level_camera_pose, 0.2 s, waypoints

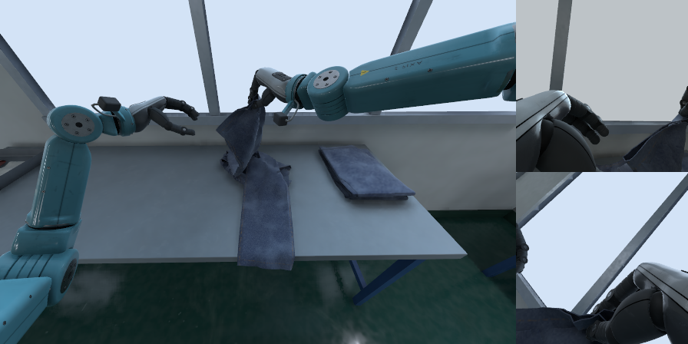R -11 156 481, -44 71 55, -41 -70 58, 0, tips 14 40 125, 21 52 126, 5 51 126. L -180 198 444, 82 53 23, 7 30 -95, 50, tips 15 -14 124, 21 -79 125, 4 -80 125. Base. Head 0 40. Camera 558, 0 64 77, 100 0 0
R497539370456571555459430558000t500500500i500500500m500500500 L455549361582553523507530405050t500500500i500500500m500500500 B500500500 E500500

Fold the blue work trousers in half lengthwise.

R498539369454570554457429556000t505532485i498479490m500489494 L454551361585549518510518402051m500501500
